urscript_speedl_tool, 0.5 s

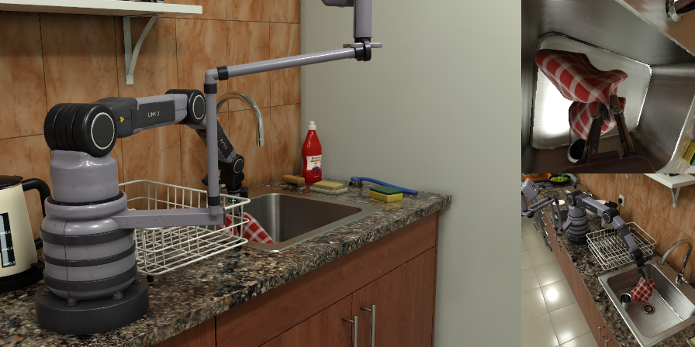R -70 462 1715, 8 88 46, 15 -47 87, 6. Camera 1381, 0 19 98, 100 2 0

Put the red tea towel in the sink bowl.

speedl(in_tool([0.006, -0.068, 0.103, 0.09, 0.00, 0.00]), a=5)
rq_move(238)
